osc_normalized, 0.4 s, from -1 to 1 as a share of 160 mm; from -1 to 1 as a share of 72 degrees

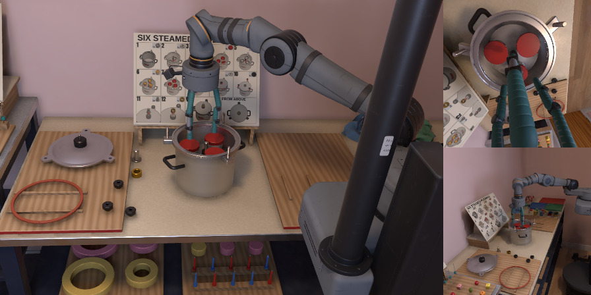R 557 378 185, 0 0 -100, -90 -44 0, 77. Base. Camera -600 474 864, 83 -12 -54, -10 -99 7

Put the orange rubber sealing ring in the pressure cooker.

[-0.001, 0.000, 0.118, 0.000, 0.000, 0.000, -0.20, 0.000, 0.000, 0.000]
